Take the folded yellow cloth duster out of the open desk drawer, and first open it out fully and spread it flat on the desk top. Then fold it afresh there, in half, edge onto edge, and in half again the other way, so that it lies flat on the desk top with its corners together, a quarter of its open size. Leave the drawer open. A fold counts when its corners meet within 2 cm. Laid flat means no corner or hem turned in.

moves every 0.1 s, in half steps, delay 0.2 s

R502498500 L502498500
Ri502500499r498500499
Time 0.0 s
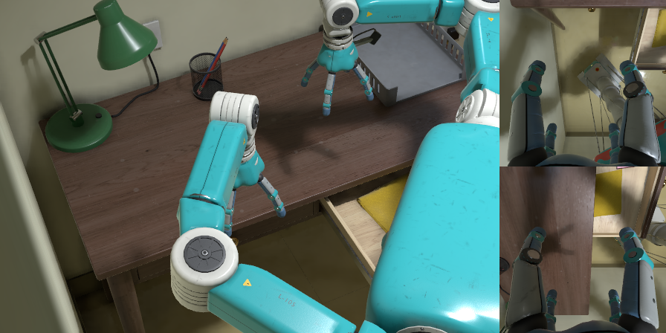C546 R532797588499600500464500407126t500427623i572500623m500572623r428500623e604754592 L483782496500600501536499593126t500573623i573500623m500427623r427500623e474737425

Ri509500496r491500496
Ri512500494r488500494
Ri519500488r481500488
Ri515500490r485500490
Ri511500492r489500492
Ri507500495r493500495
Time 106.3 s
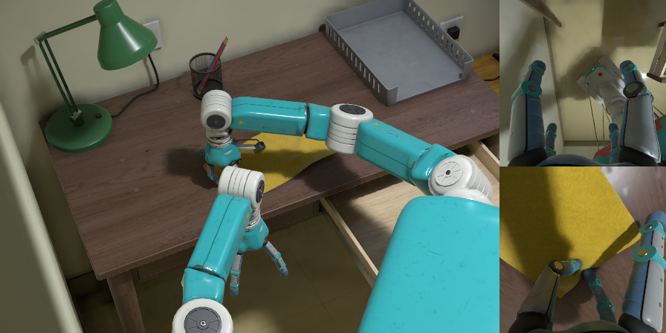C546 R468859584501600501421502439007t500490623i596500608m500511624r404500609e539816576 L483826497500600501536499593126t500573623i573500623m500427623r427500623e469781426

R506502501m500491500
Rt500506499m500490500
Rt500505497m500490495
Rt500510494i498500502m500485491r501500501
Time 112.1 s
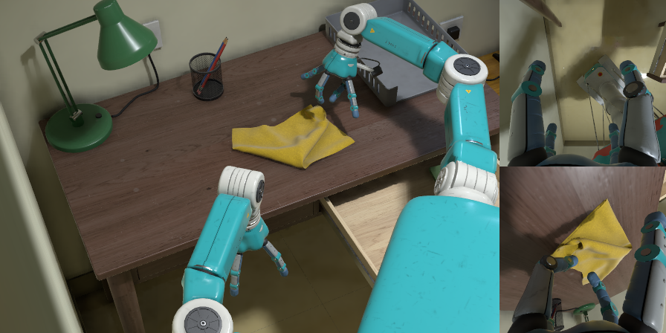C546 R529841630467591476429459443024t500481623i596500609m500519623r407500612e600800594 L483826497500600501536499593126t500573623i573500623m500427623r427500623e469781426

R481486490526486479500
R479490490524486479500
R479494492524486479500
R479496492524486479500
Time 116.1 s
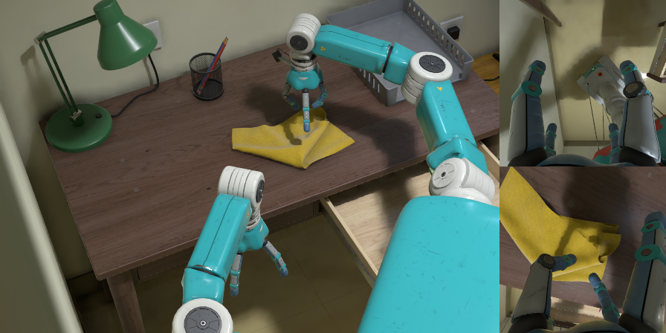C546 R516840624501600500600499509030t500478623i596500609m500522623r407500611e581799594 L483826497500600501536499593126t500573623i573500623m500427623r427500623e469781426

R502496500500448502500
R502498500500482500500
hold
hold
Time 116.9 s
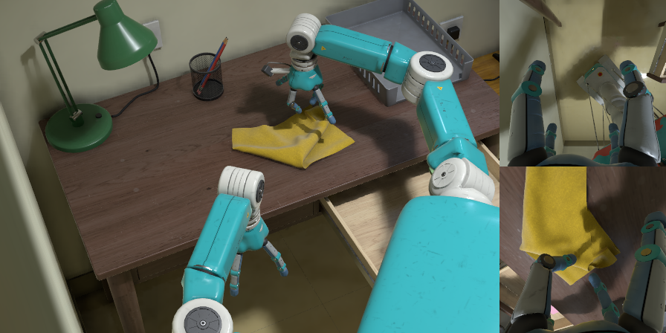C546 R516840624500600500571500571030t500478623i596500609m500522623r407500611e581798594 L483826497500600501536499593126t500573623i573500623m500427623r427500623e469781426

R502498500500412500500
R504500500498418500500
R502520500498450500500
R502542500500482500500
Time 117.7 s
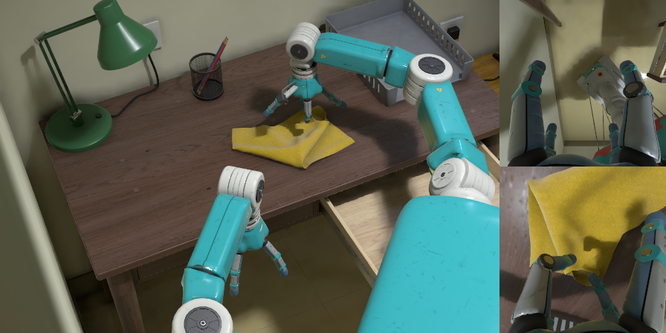C546 R516848624501600500489500599030t500478623i596500609m500522623r407500611e582801594 L483826497500600501536499593126t500573623i573500623m500427623r427500623e469781426

R502510500
hold
hold
hold
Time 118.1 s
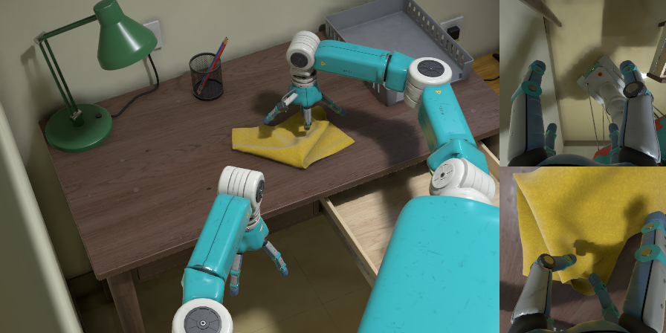C546 R516853624501600500489500599030t500478623i596500609m500522623r407500611e582803594 L483826497500600501536499593126t500573623i573500623m500427623r427500623e469781426

R500500500
R500504500504500502500
R502506498506500501500
R502504498
R502504500504500502500
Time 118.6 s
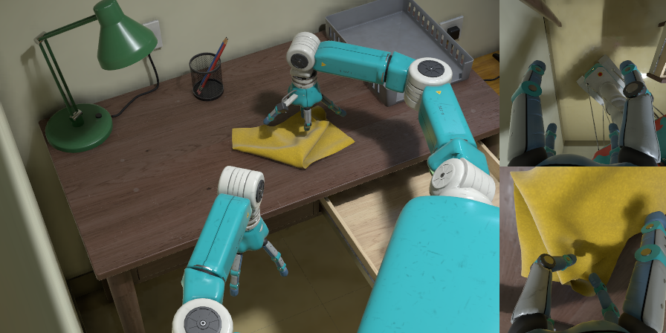C546 R516853624500600501489499599030t500478623i596500609m500522623r407500611e583803594 L483826497500600501536499593126t500573623i573500623m500427623r427500623e469781426

R502506500504500502500
R502506500504500500500
R500506500
R500508498
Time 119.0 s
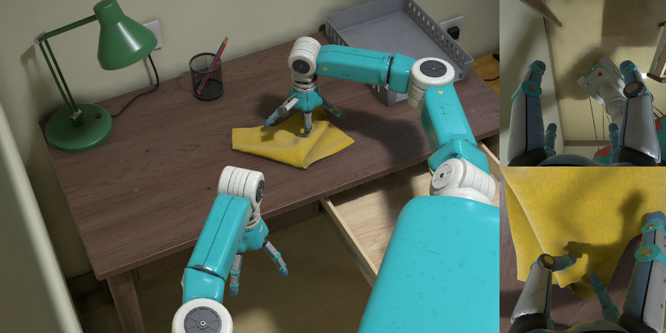C546 R516855624499600504489496599030t500478623i596500609m500522623r407500611e584803594 L483826497500600501536499593126t500573623i573500623m500427623r427500623e469781426

R502506498
R502506500
R502506500
R502506500
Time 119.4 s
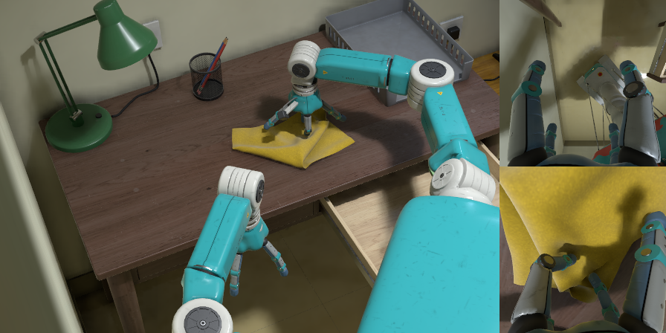C546 R516857624500600505489495599030t500478623i596500609m500522623r407500611e584804594 L483826497500600501536499593126t500573623i573500623m500427623r427500623e469781426

R502506500
R502496500
Rt500499501
hold
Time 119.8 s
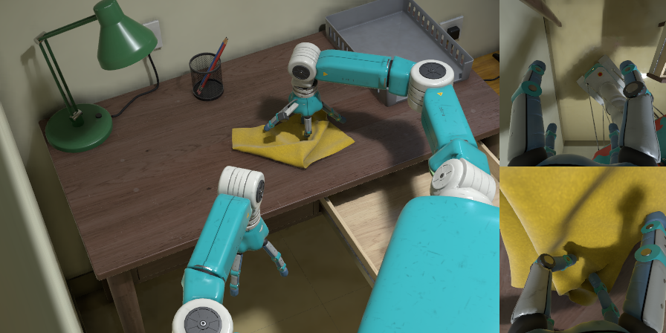C546 R516858624500600505489495599030t500479623i596500609m500522623r407500611e584804594 L483826496500600501536499593126t500573623i573500623m500427623r427500623e469781426

hold
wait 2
R502498498502500500500t500505500m500496500
hold
R502498496502500502500t500505500
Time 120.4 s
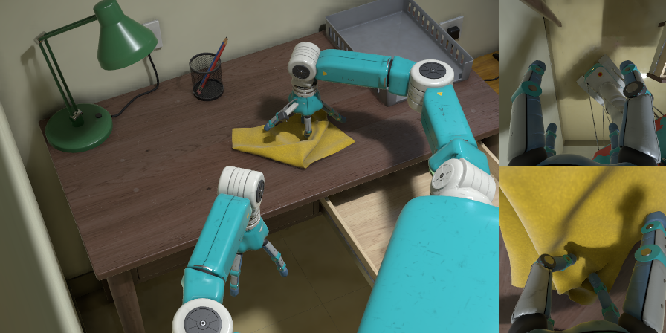C546 R516858624500600505489495599030t500478623i596500609m500522623r407500611e584804594 L483826497500600501536499593126t500573623i573500623m500427623r427500623e469781426

R501498494t500505500m500496500
R501498494502500500500t500505500m500496500
R501498494504500500500t500505500m500496500
R501498492t500505500m500496500
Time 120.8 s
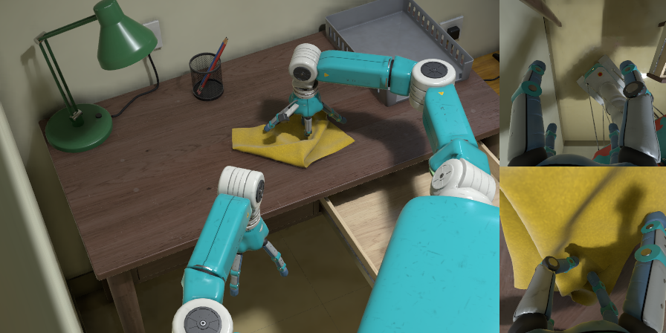C546 R516858623499600506489494599020t500484623i596500609m500518623r407500611e585804594 L483826497500600501536499593126t500573623i573500623m500427623r427500623e469781426

R503498492504500502500t500505500m500496500
R501498494506500501500t500505500m500495500
R501498494506500501500t500505500m500495500
R503498492508500501500t500505500m500495500
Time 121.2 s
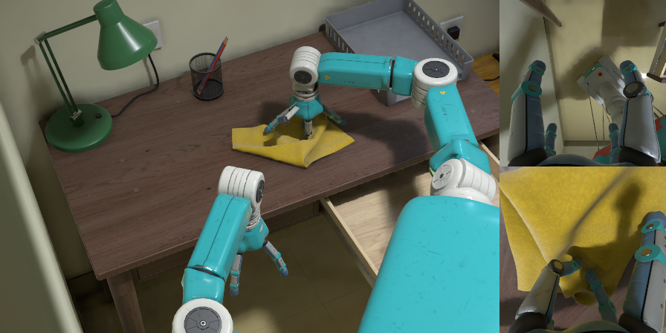C546 R516858621499600509489491599009t500491623i596500609m500514623r407500611e586803595 L483826497500600501536499593126t500573623i573500623m500427623r427500623e469781426

R503498492510500501500t500505500m500495500
R501498494510500501500t500505500m500495500
R502498496508500501500t500505500m500494500
Rm500492501
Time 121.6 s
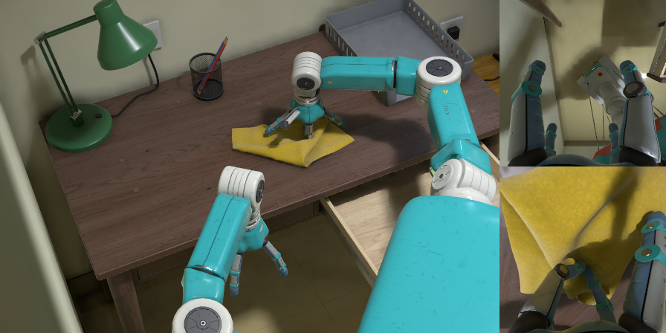C546 R517858620498599515489485598000t500496623i596500609m500509623r407500611e588802595 L483826497500600501536499593126t500573623i573500623m500427623r427500623e469781426

Rm500491500
Rt500504498m500489498
Rt500509495i498500501m500487492r498500498
Rt500512493i495500504m500482489r501500501
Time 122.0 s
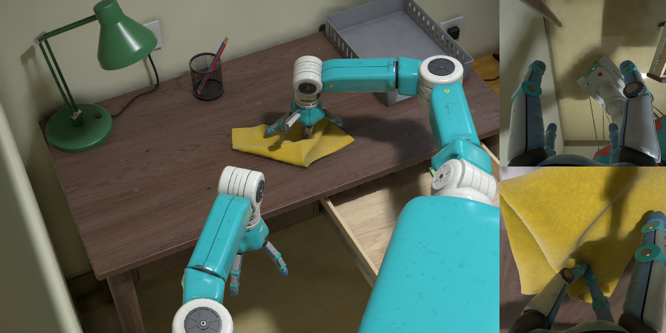C546 R517858620498598519490481598000t500498625i596500609m500508627r407500611e589802595 L483826497500600501536499593126t500573623i573500623m500427623r427500623e469781426

Rt500514491i495500504m500480487r504500503
Rt500513492i495500504m500480488r505500504
Ri495500504r505500504
Ri494500504r505500504
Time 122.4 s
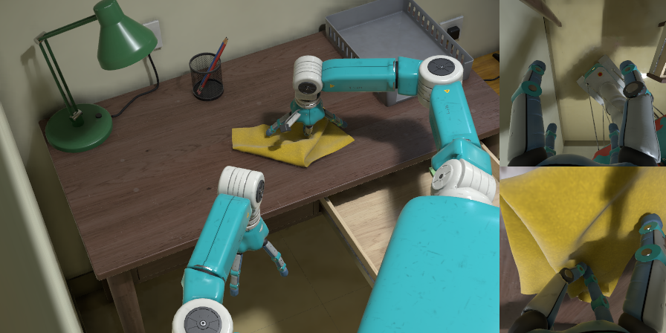C546 R517858620498598519490481598000t500499624i592500612m500506627r409500613e589802595 L483826497500600501536499593126t500573623i573500623m500427623r427500623e469781426

Rr503500502
R500494500t500507495i498500501m500484491r501500500
R500484500t500495498i505500497m500497495r495500496
R500482504496500498500t500484499i510500493m500510496r492500494
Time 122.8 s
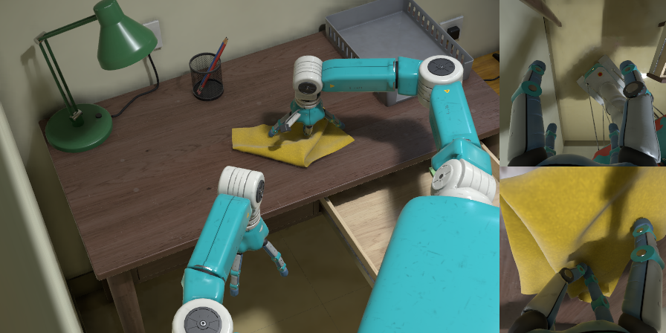C546 R517858620498598519490481598000t500499624i586500616m500507627r414500617e589802595 L483826497500600501536499593126t500573623i573500623m500427623r427500623e469781426

R501488512492500499500t500484501i509500493m500516499r490500492
R500494516492500499500t500486500m500513499
R498494518492500501500
R498494518490500501500
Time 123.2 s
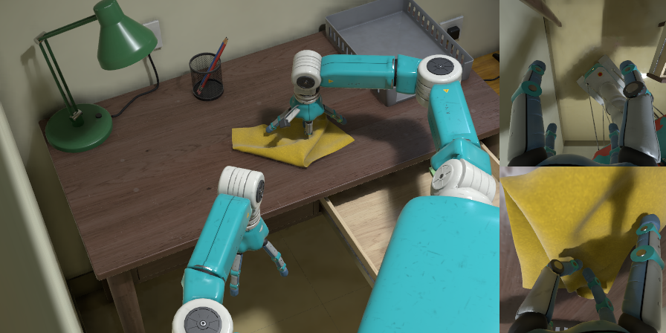C546 R517856620499599517489483598005t500490623i593500612m500509623r409500613e588801595 L483826497500600501536499593126t500573623i573500623m500427623r427500623e469781426

R500494518490500499500t500499500
R500494518490500499500
R498494516492500499500
R499496510494500499500
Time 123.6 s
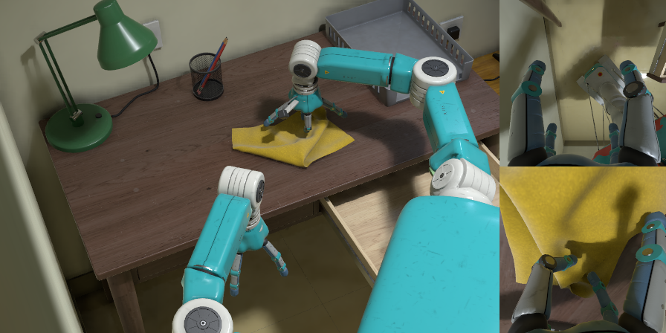C546 R516855624499600510490490599026t500480623i596500609m500519623r404500609e585803595 L483826497500600501536499593126t500573623i573500623m500427623r427500623e469781426

R500498504
hold
hold
R502498500
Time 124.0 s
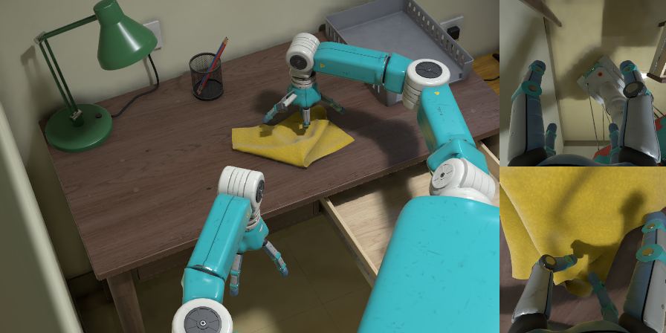C546 R515855627500600504489496599026t500480623i596500609m500520623r404500608e581804594 L483826497500600501536499593126t500573623i573500623m500427623r427500623e469781426

R502502500
R502506500
R502506498
R502506498
R502506500
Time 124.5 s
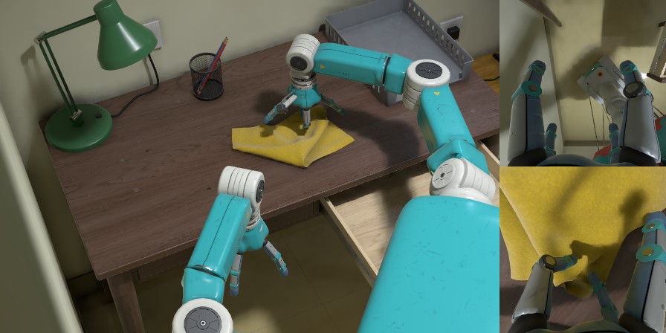C546 R516856627500600504489496599026t500480623i596500609m500520623r404500608e581804594 L483826497500600501536499593126t500573623i573500623m500427623r427500623e469781426

R500506500
R500506500
R502506500
R502496500
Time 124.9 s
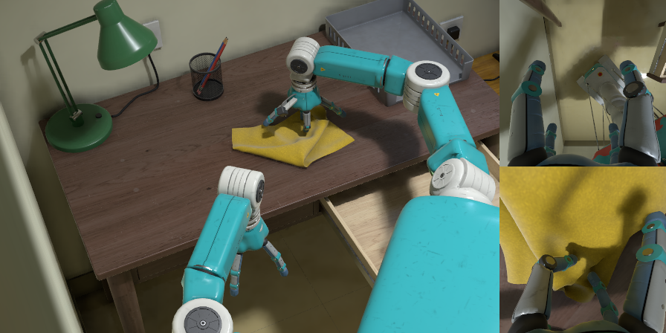C546 R516858627500600504489496599026t500480623i596500609m500520623r404500608e581805594 L483826497500600501536499593126t500573623i573500623m500427623r427500623e469781426

hold
hold
hold
hold
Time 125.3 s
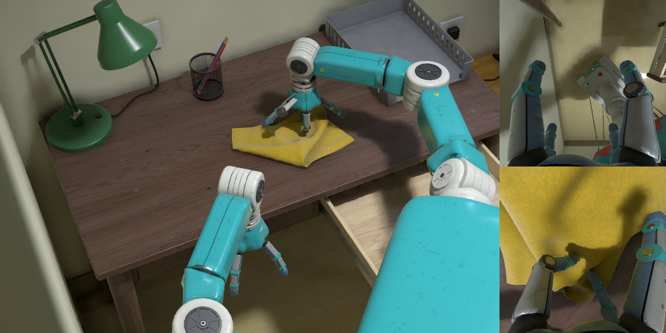C546 R516858627500600504489496599026t500480623i596500609m500520623r404500608e581805594 L483826497500600501536499593126t500573623i573500623m500427623r427500623e469781426

hold
R502498498t500502500m500499500
Rt500505500m500495500
R502498496
R501498494502500502500t500505500m500495500
R501498494t500505500m500495500
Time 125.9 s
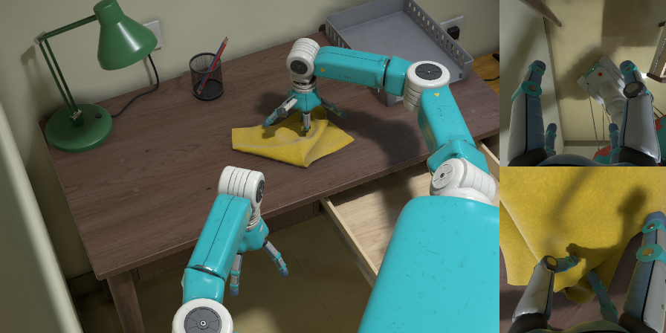C546 R516858627500600504489496599023t500482623i596500609m500519623r404500608e582805594 L483826497500600501536499593126t500573623i573500623m500427623r427500623e469781426

R503498494502500500500t500505500m500495500
R501500492504500500500t500505500m500495500
R501500492t500505500m500494500
R503498494504500502500t500505500m500494500
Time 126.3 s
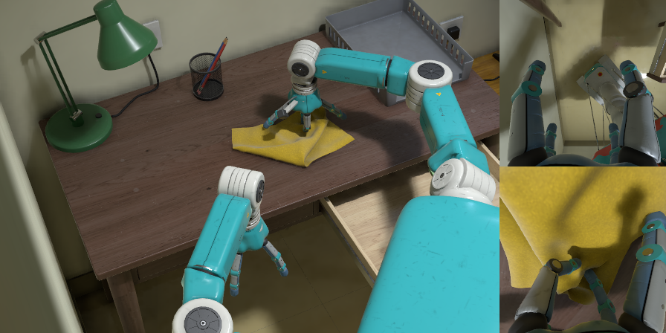C546 R516858626499600506489494599010t500489623i596500609m500512623r404500608e583804594 L483826497500600501536499593126t500573623i573500623m500427623r427500623e469781426

R501498494506500501500t500505500m500494499
R501498494506500499500t500505500m500493500
R502500496504500500500t500506499m500492501
Rt500507499
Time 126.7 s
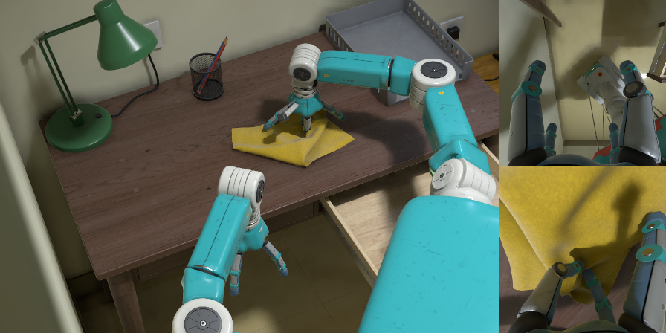C546 R516858624499600509489491599001t500493624i596500609m500508624r404500608e585804594 L483826497500600501536499593126t500573623i573500623m500427623r427500623e469781426

Rt500505498m500491496
R502504498500500500500t500509495i498500502m500484493r502500502
Rt500513492i496500504m500478490r505500504
R502502500t500514492i495500504m500476489
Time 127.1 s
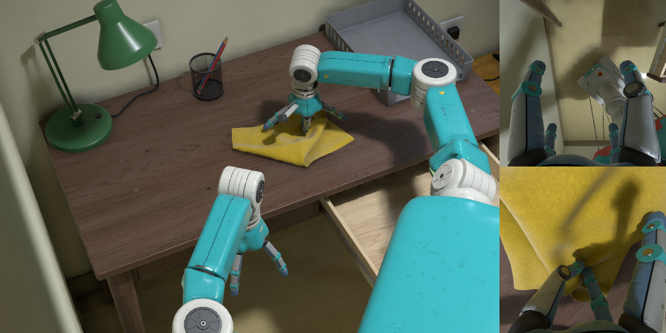C546 R516858624499599511489489599000t500494626i596500609m500507628r404500608e585803595 L483826496500600501536499593126t500573623i573500623m500427623r427500623e469781426

Ri495500504r505500504
Ri495500504r505500504
Ri495500504r505500504
R504502498i494500504r506500504
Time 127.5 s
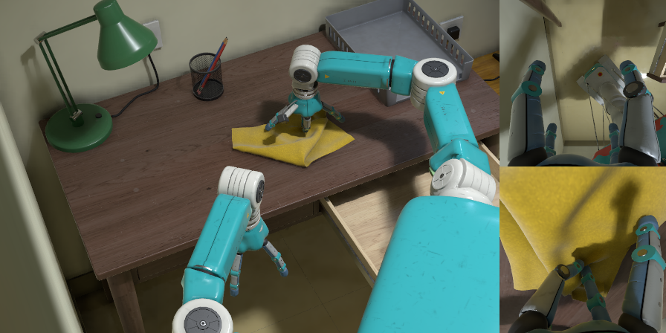C546 R516858624498599511489488599000t500493626i591500613m500505627r409500612e585803595 L483826497500600501536499593126t500573623i573500623m500427623r427500623e469781426

R502490498498492498500i494500504r506500504
R498474496498484498500r506500504
R493454493500478500500i495500503r506500503
R489438489500472500500r505500503
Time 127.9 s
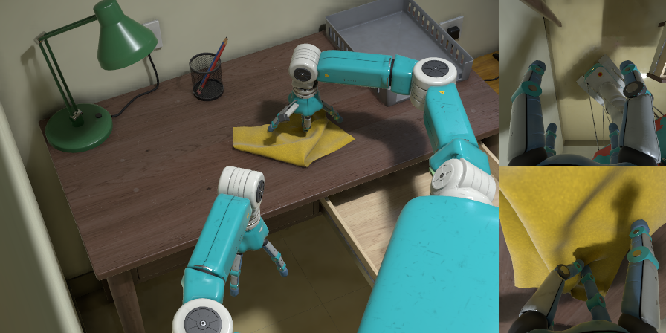C546 R516856624499599511485489598000t500493626i584500618m500505627r416500617e585803595 L483826497500600501536499593126t500573623i573500623m500427623r427500623e469781426

R486432481498468498500
R483434476498464496500i498500501r504500502
R481438468498464496500r502500501
R476442460498464498500
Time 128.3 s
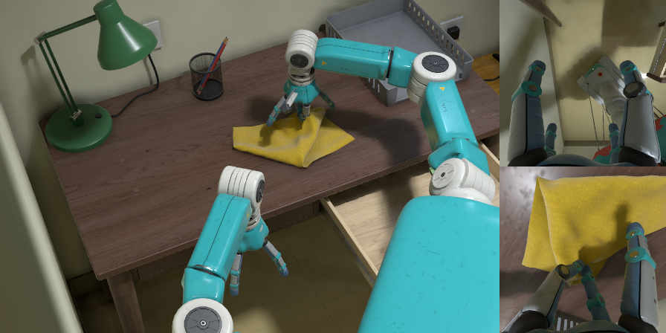C546 R513844621497600510464490593000t500493626i581500620m500505627r421500621e584799595 L483826497500600501536499593126t500573623i573500623m500427623r427500623e469781426

R473448454498464498500i498500501r501500500
R473456450498464498500
R471466447498464498500r501500500
R468472443498464498500r501500500
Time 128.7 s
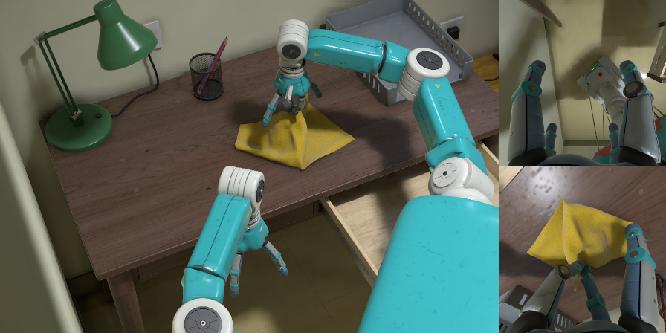C546 R507832612497600507440492579000t500494625i579500621m500505627r423500621e579796594 L483826497500600501536499593126t500573623i573500623m500427623r427500623e469781426

R468480439498464498500e467490495
R468488439498464498500e473480495
R468496441498464498500e473484495
R468504441498466498500e467498493
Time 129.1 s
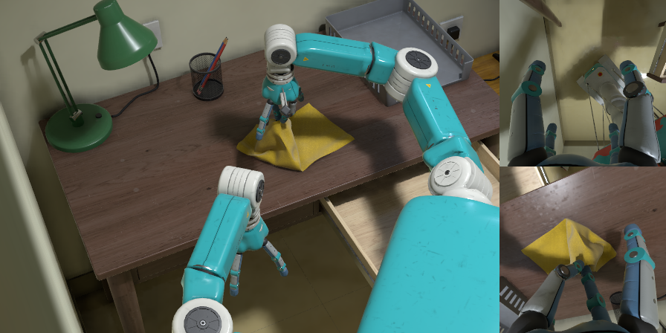C546 R500827599497600505420494560000t500494625i578500621m500505627r425500622e572795593 L483826497500600501536499593126t500573623i573500623m500427623r427500623e469781426

R468512441496466498500
R468518443496464498500
R471528449498464498500
R473534452498464498500
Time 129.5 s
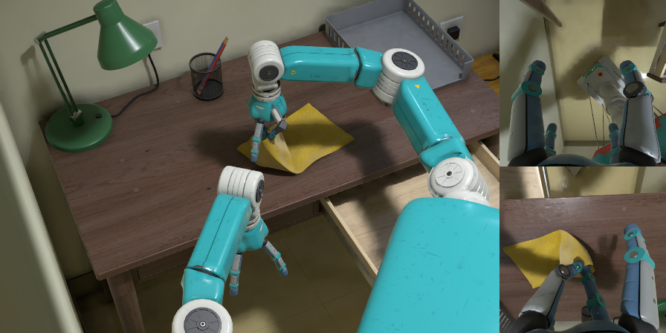C546 R493829586497600502407497536000t500494625i578500621m500505627r425500622e565794592 L483825497500600501536499593126t500573623i573500623m500427623r427500623e469781426

R476540456498464498500
R478546462498466498500
R479552466498470498500
R481554474500476498500
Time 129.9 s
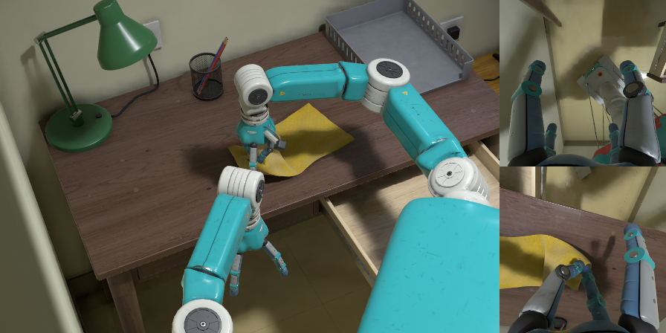C546 R487836577498600501401498513000t500495625i578500621m500505628r425500622e558798590 L483826497500600501536499593126t500573623i573500623m500427623r427500623e469781426

R486552481500484498500
R489544491
R495534494
R498524496
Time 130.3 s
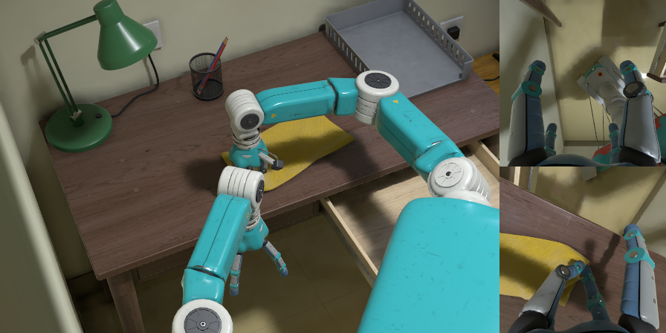C546 R483850570500600500400500494000t500495625i578500621m500505628r425500622e553804587 L483826497500600501536499593126t500573623i573500623m500427623r427500623e469781426

R498512498
R500502500
hold
hold
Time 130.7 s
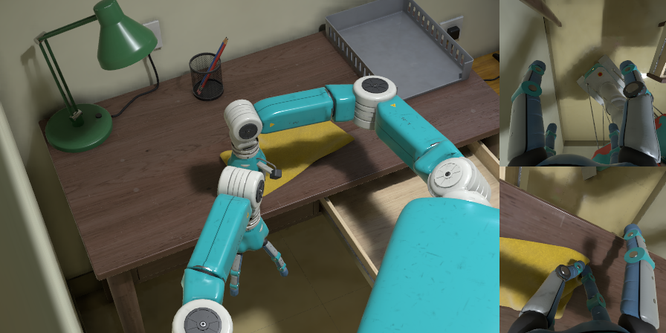C546 R482855570500600500400500494000t500495625i578500621m500505627r425500622e552807587 L483826497500600501536499593126t500573623i573500623m500427623r427500623e469781426

hold
R500502498
R498506496
R495508494
R495506494
hold
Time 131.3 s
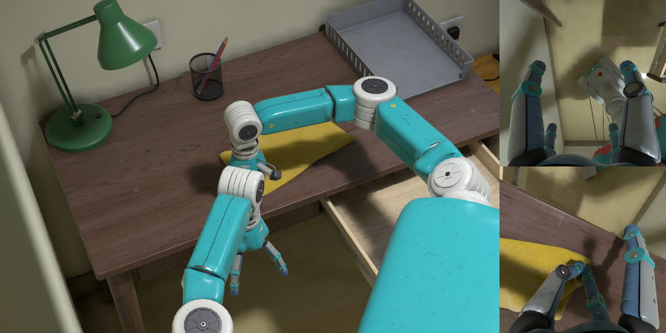C546 R481856570500600500400500494000t500495625i578500621m500505627r425500622e552808587 L483826497500600501536499593126t500573623i573500623m500427623r427500623e469781426

hold
hold
hold
Rt500509494i503500498m500484491r496500499
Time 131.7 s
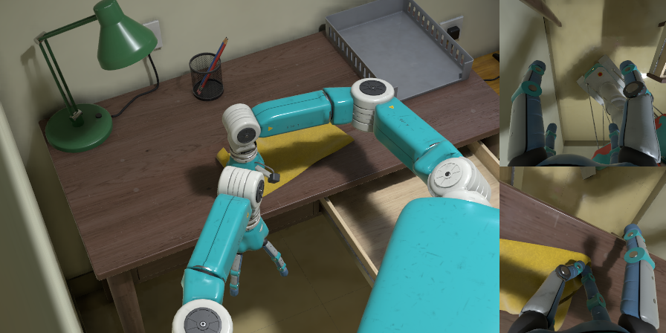C546 R481857569500600500400500494000t500495625i578500621m500505627r425500622e551808586 L483826497500600501536499593126t500573623i573500623m500427623r427500623e469781426

Rt500497497i510500494m500498496r490500495
Rt500488499i514500491m500511497r485500491
Rt500486499m500513495r485500490
Rt500487500i509500493m500515496
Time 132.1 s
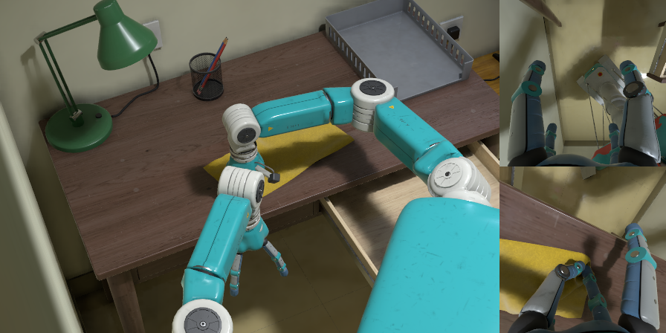C546 R481857569500600500400500494000t500495624i581500619m500506627r421500620e551808586 L483826497500600501536499593126t500573623i573500623m500427623r427500623e469781426

Rt500495500i506500495m500509499r493500494
hold
Rm500501501
hold
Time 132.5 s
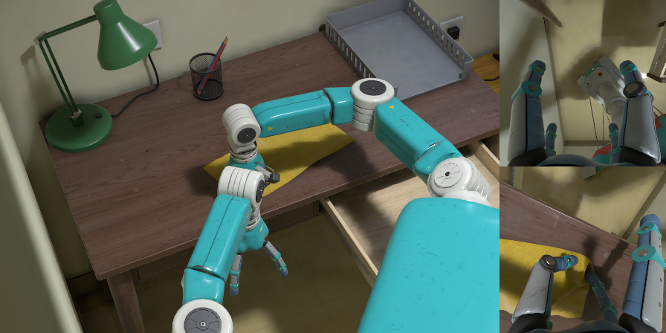C546 R481857569500600500400500494024t500480623i594500611m500518622r406500611e551808586 L483826497500600501536499593126t500573623i573500623m500427623r427500623e469781426

Ri501500499m500499500
hold
R500494498
R500484498
R500474498
